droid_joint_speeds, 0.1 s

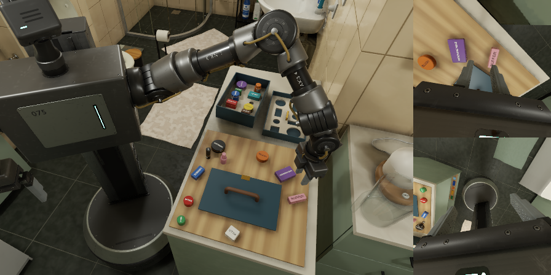R joints 131 19 -85 121 -84 43 -164, 371 -109 330, 0 0 -100, 0 -100 0, 110. L joints -27 127 -19 93 -38 30 15, 384 663 112, -1 0 -100, 99 -11 -1, 35. Torso joints 644. Camera 741 224 868, -62 18 -77, 28 96 0

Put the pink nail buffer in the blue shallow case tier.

[0.01, -0.01, 0.01, 0.01, 0.00, 0.01, 0.03, 0.00, -0.35, -0.03, 0.33, -0.15, 0.07, -0.02, 0.23, 0.68, 0.000]
